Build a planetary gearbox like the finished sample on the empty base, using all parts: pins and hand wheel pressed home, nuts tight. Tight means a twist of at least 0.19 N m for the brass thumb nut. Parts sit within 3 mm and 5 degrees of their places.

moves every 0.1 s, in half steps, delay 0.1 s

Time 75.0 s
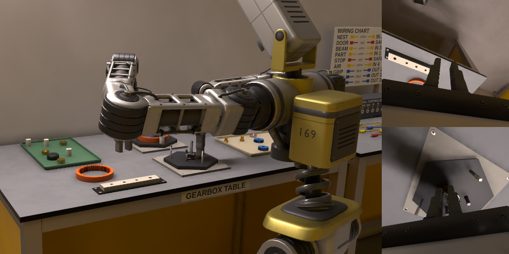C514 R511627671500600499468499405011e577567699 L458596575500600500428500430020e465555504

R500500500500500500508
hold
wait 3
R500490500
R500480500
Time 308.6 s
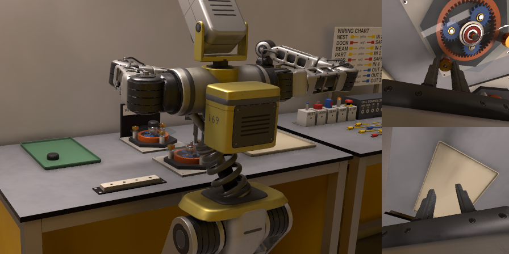C514 R567596717500600500406500535040e626558681 L512621686500600500404500528024e449558651

L498500499500612500500
L498500499500610500500e500498500
L498500499500610500500
L498500499500612500500
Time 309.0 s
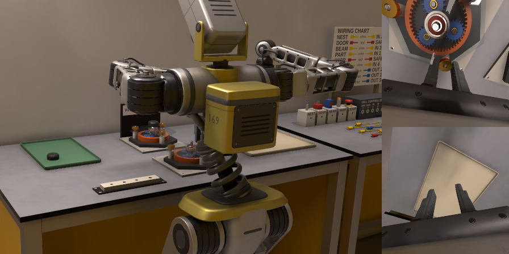C514 R567595717500600500406500535040e626558681 L512621686500600500456500590024e449559651

L498500499500612500500
L498500499500610500500e499498502
L498500499500610500500
L498500499500612500500
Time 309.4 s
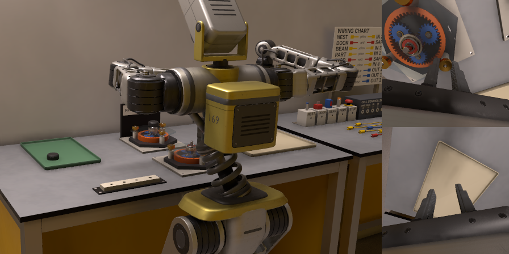C514 R567596717500600500406500535040e626558681 L512621686500600500536500593024e449559651

L498500499500612500500
L498500499500610500500e499498502
L498500499500610500500
L498500499500610500500
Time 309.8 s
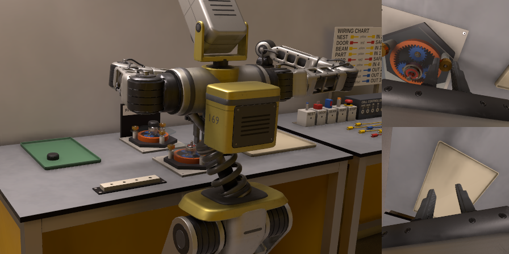C514 R567596717500600500406500535040e626558681 L512621686500600500593500536024e449560651

L500500500500612500500e500496500
L500500500500612500500
L500500500500610500500
L500500500500610500500
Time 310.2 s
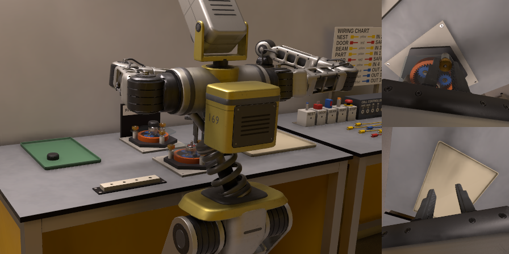C514 R567596717500600500406500535040e626558681 L512621686500600500590500456024e449560651

L500500500501604498500e497496501
L500500500501566498500
L500500500500524500500
hold
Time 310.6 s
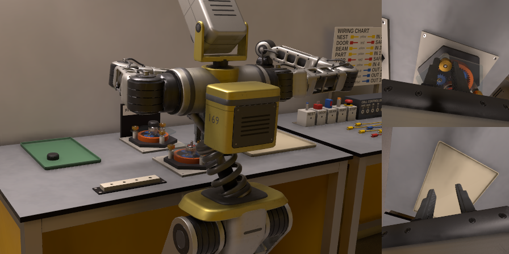C514 R567596717500600500406500535040e626558681 L512621686500600500558500419024e449559651

hold
L500500500500500500510
L500500500500500500508
hold
hold
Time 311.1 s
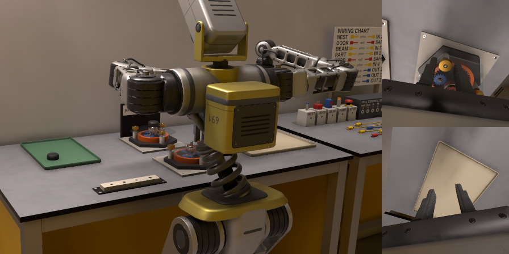C514 R567596717500600500406500535040e626558681 L512621686500600500558500418032e449559651

L500500500500474500500
L500500500500430500500
L500500500500400500500
L500500500500392500500
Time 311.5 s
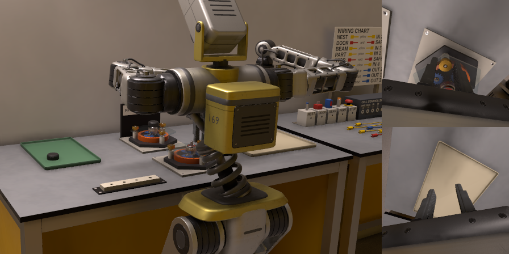C514 R567596717500600500406500535040e626558681 L512621686500600500582500442032e449560651

L500500500500390500500e499496502
L500500500500388500500
L500500500500388500500
L500500500500390500500e499498502
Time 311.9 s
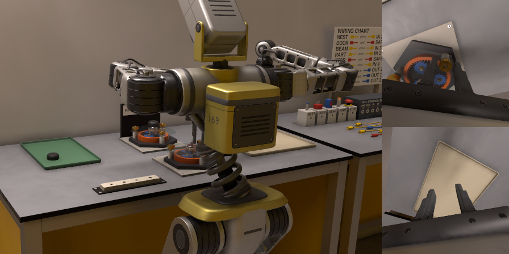C514 R567596717500600500406500535040e626558681 L512621686500600500598500521032e449560651

L500500500500390500500
L500500500500388500500
L500500500500388500500e501498503
L500500500500390500500
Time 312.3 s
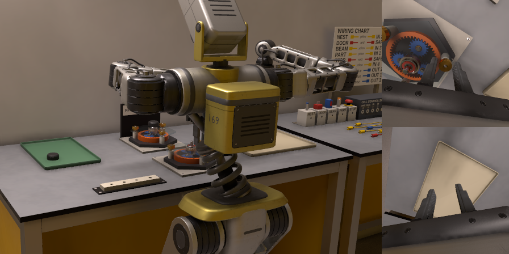C514 R567596717500600500406500535040e626558681 L512621686500600500551500586032e448559651

L500500500500390500500
L501500498498388499500e499498502
L500500500498388499500
L500500500500390500500
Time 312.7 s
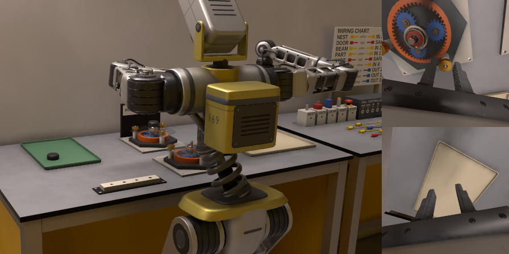C514 R567596717500600500406500535040e626558681 L512621686500600500471500596032e449559651

L500500500500390500500e499496502
L500500500500388500500
L500500500500388500500
Re500502500 L500500500500390500500e502496501
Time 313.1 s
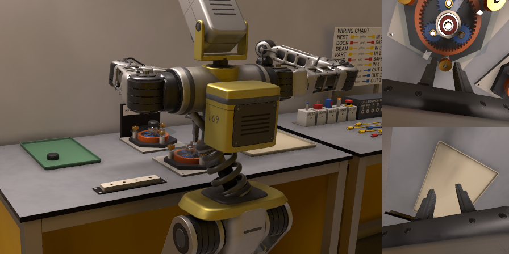C514 R567596717500600500406500535040e627557681 L512621686500600500410500544032e449559651

L500500500500390500500
L500500500500388500500
L500500500500388500500e502498501
L500500500500390500500
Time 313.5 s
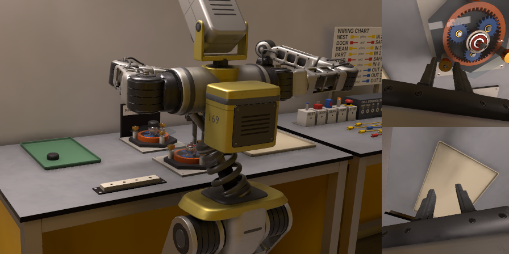C514 R567596717500600500406500535040e626557681 L512621686500600500407500463032e449558651

Re500500500 L500500500500390500500e500494500
L500500500500388500500
L500500500500388500500
L500500500501390498500e500494500
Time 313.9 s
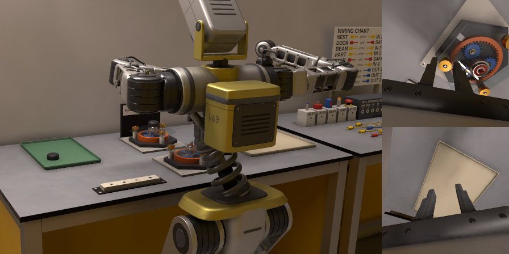C514 R567596717500600500406500535040e627557681 L512621686500600500464500407032e449558651

L500500500500414500500
L500498500500458500500
hold
hold
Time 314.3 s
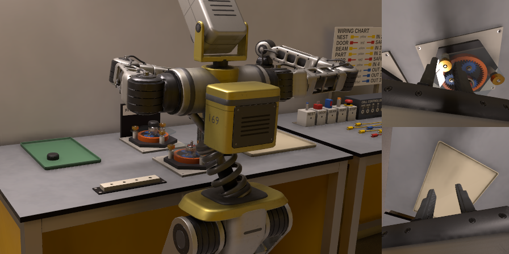C514 R567595717500600500406500535040e626558681 L512621686500600500513500401032e449557651

L500502500500500500500
hold
hold
L500500500500500500468
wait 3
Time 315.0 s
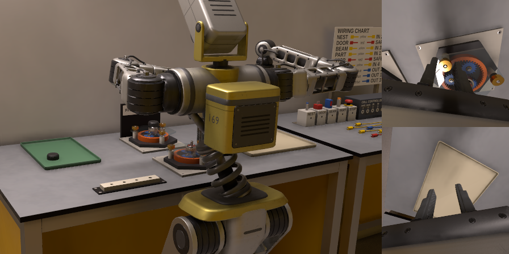C514 R567596717500600500406500535040e626558681 L512621686500600500513500401032e449557651

hold
hold
hold
hold
L500500500500526500500
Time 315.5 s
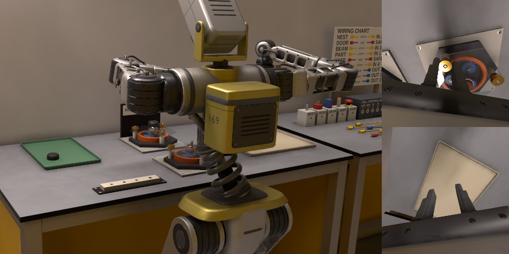C514 R567596717500600500406500535040e626558681 L512621686500600500513500401024e449557651

L500500500500570500500
L500500500500600500500
L500500500500608500500e500502500
L500500500500610500500
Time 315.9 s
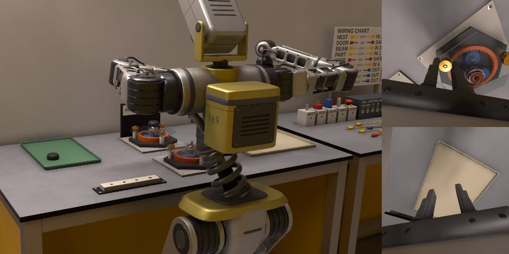C514 R567595717500600500406500535040e626558681 L512621686500600500451500413024e449558651

L500500500500612500500
L500500500500612500500e502502501
L500500500500610500500
L498500499500610500500
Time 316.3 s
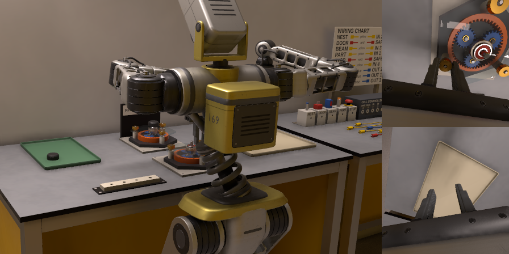C514 R567596717500600500406500535040e626558681 L512621686500600500403500477024e449559651

L498500499500612500500e502498501
L498500499498612499500
L500500500498610499500
L500500500500610500500
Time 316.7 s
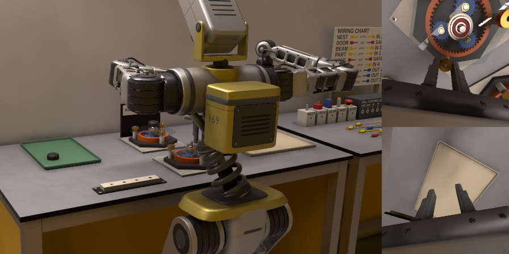C514 R567596717500600500406500535040e626558681 L512621686500600499417500556024e449559651

L498500499500612500500e499500502
L498500499500612500500
L498500499500610500500
L498500499500610500500e499500502
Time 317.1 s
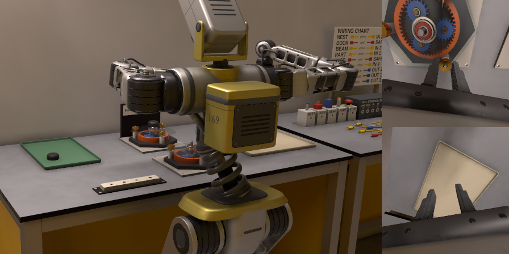C514 R567596717500600500406500535040e626558681 L512621686500600500485500599024e449560651

L498500499500612500500
L498500499500612500500
L498500499500610500500e499498502
L498500499500610500500
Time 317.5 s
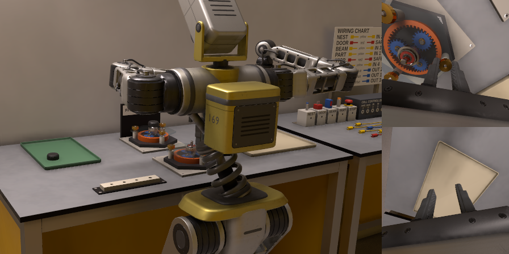C514 R567596717500600500406500535040e626558681 L512621686500600500562500578024e449560651

L498500499500612500500
L498500499500612500500
L498500499500610500500e499494502
L498500499500610500500
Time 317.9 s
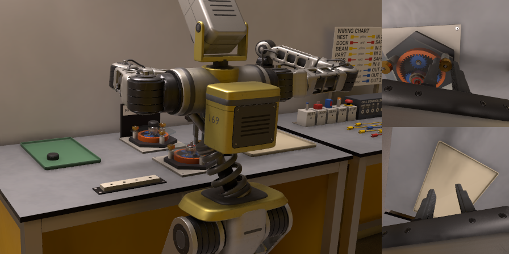C514 R567595717500600500406500535040e626558681 L512621686500600500600500507024e449560651

L498500499500612500500
L498500499500612500500
L498500499500612500500
L498500499500586500500e499494502
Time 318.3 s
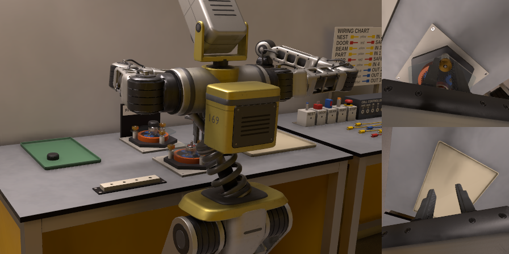C514 R567596717500600500406500535040e626558681 L512622686500600500572500431024e449560651

L498500499500542500500
hold
hold
L498500499500500500510
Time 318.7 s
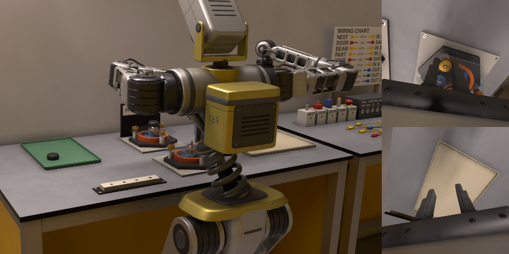C514 R567596717500600500406500535040e626558681 L512622686500600500558500419024e449559651

L498500499500500500508
hold
hold
L502500501498492499500
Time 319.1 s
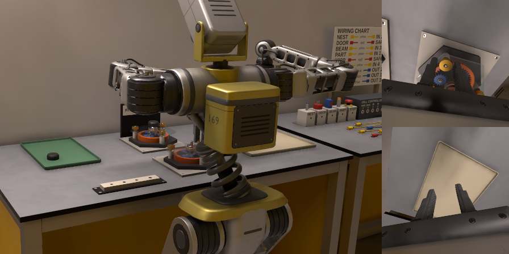C514 R567596717500600500406500535040e626558681 L511622686500600500558500419032e448559651

L502500501500454500500
L500500500500412500500
L500500500500392500500
L500500500500390500500e501496503
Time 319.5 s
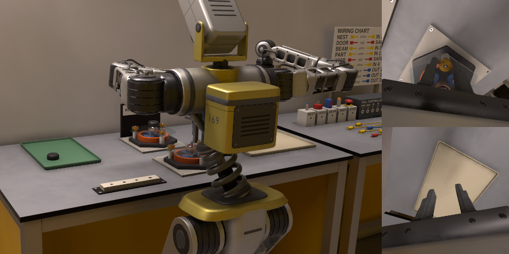C514 R567596717500600500406500535040e626558681 L511622686500600500592500460032e448560651

L500500500500390500500
L500498500500390500500
L500500500500388500500
L500500500499388502500e502496501
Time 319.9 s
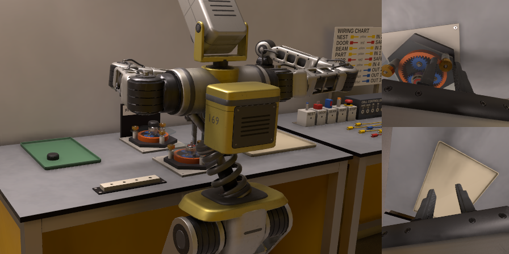C514 R567596717500600500406500535040e626558681 L512621686500600500592500540032e448560651

L500500500499390502500
L500500500500390500500
L500500500500390500500e497498501
L500500500500390500500
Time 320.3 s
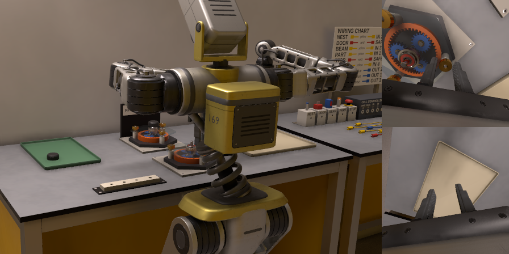C514 R567596717500600500406500535040e626558681 L512622686500600500542500591032e449560651

L500500500500388500500
L501500498500388500500e499498502
L500500500500390500500
L500500500500390500500
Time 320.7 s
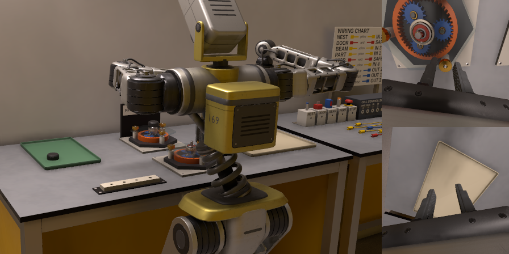C514 R567595717500600500406500535040e626558681 L512621686500600500462500592032e449559651

L500500500500388500500e499498502
L500500500500390500500
L500500500500390500500e501496503
L500500500500388500500
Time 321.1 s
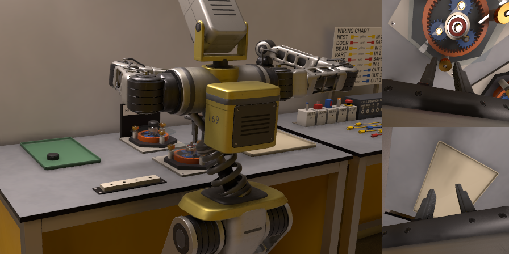C514 R567596717500600500406500535040e626558681 L512621686500600500403500525032e449559651

L500500500500388500500e499494497
L500500500500390500500
L500500500500390500500
L500498500500390500500
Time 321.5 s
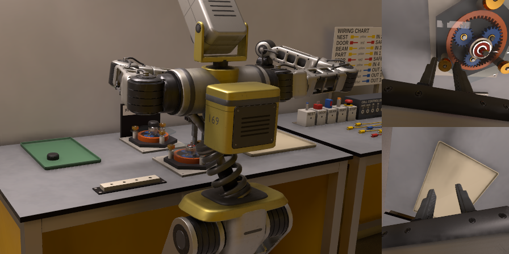C514 R567596717500600500406500535040e626558681 L512621686500600500411500455032e449558651

L500500500500390500500e502496501
L500500500500388500500
L500500500500388500500e502494501
L500500500500398500500
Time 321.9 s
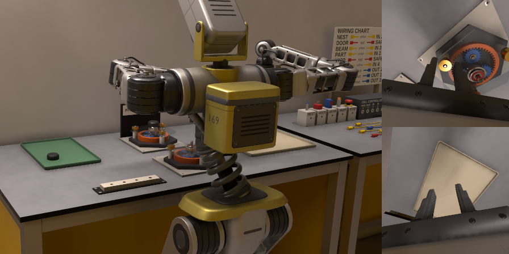C514 R567596717500600500406500535040e626558681 L512621686500600500483500401032e449558651

L500500500500436500500
L500500500500476500500
L500500500
hold
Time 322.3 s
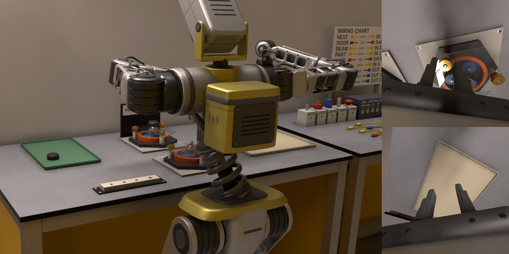C514 R567596717500600500406500535040e626558681 L512621686500600500512500401032e449558651

L500500500500500500468
hold
hold
hold
L500500500500508500500
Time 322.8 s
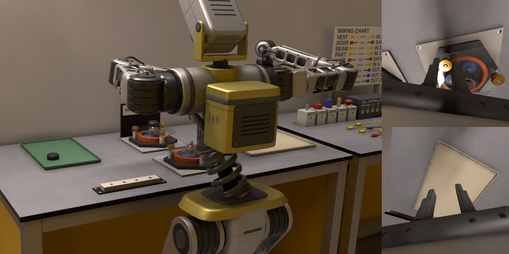C514 R567596717500600500406500535040e626558681 L512621686500600500512500401024e449558651

L500500500500546500500
L500500500500588500500e502500501
L500500500500606500500
L500500500500610500500
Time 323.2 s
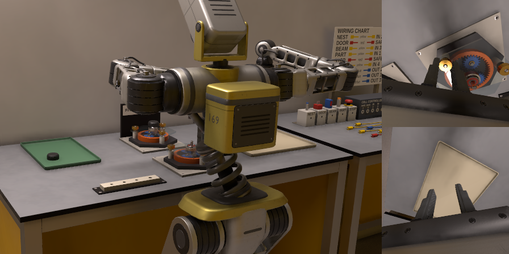C514 R567596717500600500406500535040e626558681 L512621686500600500469500405024e449558651

L501500498500610500500e500502500
L501500498500610500500
L501500498500610500500
L501500498500610500500e502500501
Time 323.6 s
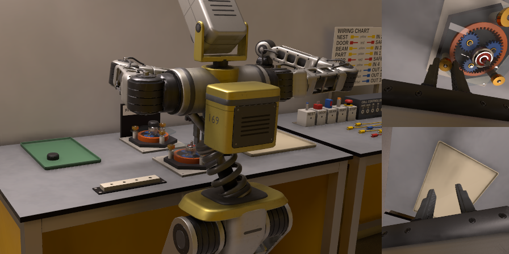C514 R567596718500600500406500535040e626558681 L512621686500600500410500457024e449559651

L501500498500612500500
L499500497500612500500
L499500497500610500500e500500500
L499500497500610500500
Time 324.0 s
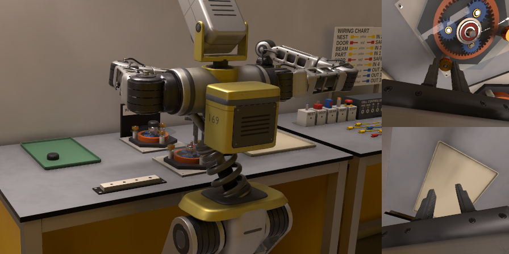C514 R567596718500600500406500535040e626558681 L512621686500600501407500537024e449559651

L499500497500610500500
L498500499499610502500
L498500499499610502500e501498503
L498500499500610500500
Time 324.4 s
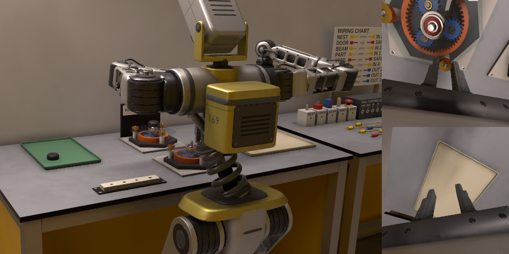C514 R567596717500600500406500535040e626558681 L512622686500600500464500593024e449559651

L498500499500610500500
L498500499500610500500e499498502
L498500499500610500500
L498500499502612501500
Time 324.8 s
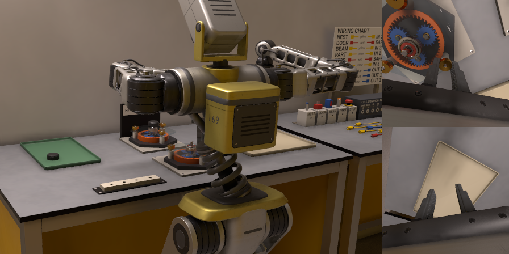C514 R567596717500600500406500535040e626558681 L512622686501600500544500590024e449560651

L497500501502612501500
L497500501500610500500e499496502
L497500501500610500500
L499500502502610501500
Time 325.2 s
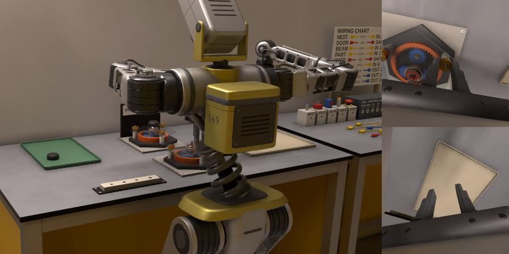C514 R567596717500600500406500535040e626558681 L512622686500600499596500530024e449560651

L500500500502612501500
L499500497500612500500e499494502
L498500499500612500500
L500500500500604500500
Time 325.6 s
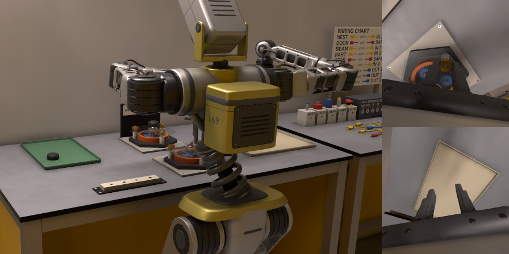C514 R567595717500600500406500535040e626558681 L512622686500600500587500451024e449559651

L500500500500566500500
L500500500500526500500
hold
hold
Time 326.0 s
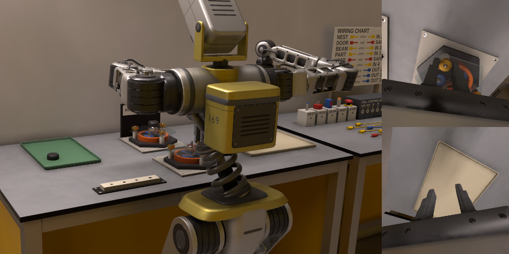C514 R567596717500600500406500535040e626558681 L512622686500600500561500421024e449560651

L500500500500500500510
L500500500500500500508
hold
hold
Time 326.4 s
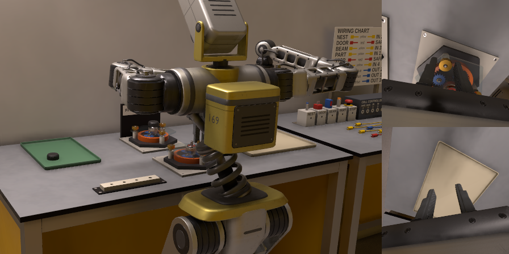C514 R567596717500600500406500535040e626558681 L512622686500600500561500421032e449560651

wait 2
L500492500
L500482500
L500470500
L496462499500498500500
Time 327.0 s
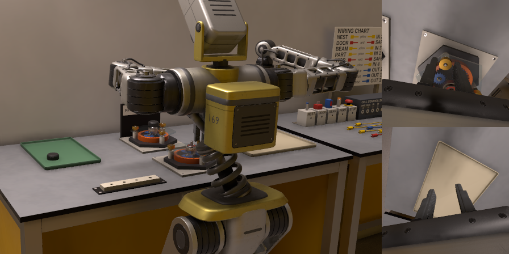C514 R567596717500600500406500535040e626558681 L512619686500600500561500421032e448558651

L477454498500488500500
L456450496500476500518
L428464492500468500500e441476475
L408482488500464500500e426484465
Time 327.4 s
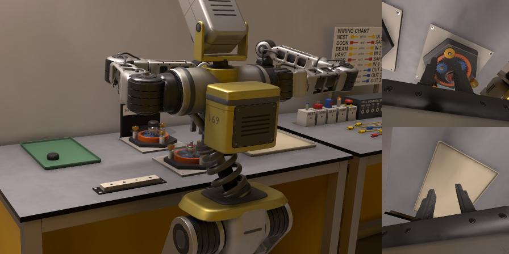C514 R567596717500600500406500535040e626558681 L505609685500600500570500429050e440553648

L397498488498464499500e418492456
L397506488498464499500e425502454
L400510487499464502500e428506449
L400514487499462502500e435506447
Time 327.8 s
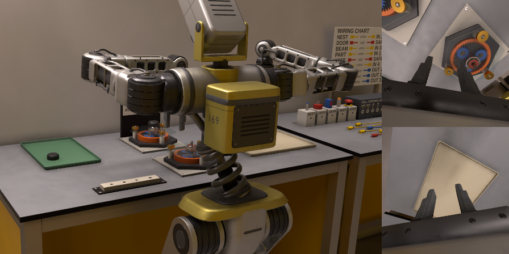C514 R567596717500600500406500535040e626558681 L483609682501600500587499450050e423553637

L399514489500462500500
L399514489500464500500
L400514487499464502500
L400514487497464501500
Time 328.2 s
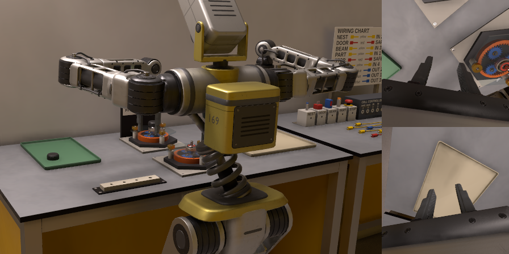C514 R567596717500600500406500535040e626558681 L464611680501600500596500473050e414554628

L399514489500464500500
L397514488500464500500e466502444
L400514487499464502500
L400512487499464502500
